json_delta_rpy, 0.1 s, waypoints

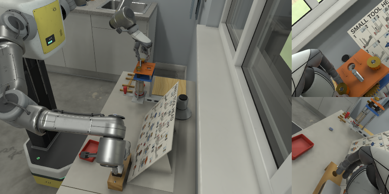R 619 -498 122, -1 -1 -100, -1 100 -1, 58, tips 13 14 134, 26 87 136, 7 88 136, -11 43 71. L 595 42 289, -1 -1 -100, -99 13 1, 11, tips 16 -32 134, 16 -70 135, 7 -49 68, -11 -47 60. Base. Camera 779 -954 816, -12 78 -61, 98 19 5

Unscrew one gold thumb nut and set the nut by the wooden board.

{"right": {"position": {"x": 0.5, "y": 0.5, "z": 0.0}, "rotation": {"roll": 0.3, "pitch": -0.5, "yaw": 0.0}, "thumb": {"thumb_x": 0.1, "thumb_y": 0.0, "thumb_z": 0.0}, "index": {"index_x": 0.0, "index_y": -0.1, "index_z": 0.0}, "middle": {"middle_x": 0.0, "middle_y": -0.2, "middle_z": 0.0}, "ring": {"ring_x": 0.0, "ring_y": 0.6, "ring_z": -0.6}}, "left": {"position": {"x": -1.2, "y": 0.3, "z": -0.2}, "rotation": {"roll": 0.5, "pitch": -0.8, "yaw": 52.2}, "grip": 0.00, "thumb": {"thumb_x": 0.5, "thumb_y": -12.3, "thumb_z": -3.5}, "index": {"index_x": 2.4, "index_y": 16.3, "index_z": -4.9}, "ring": {"ring_x": 0.0, "ring_y": -0.1, "ring_z": 0.0}}, "base": {"forward": -0.2, "left": 0.2, "turn_left": 0.0}}
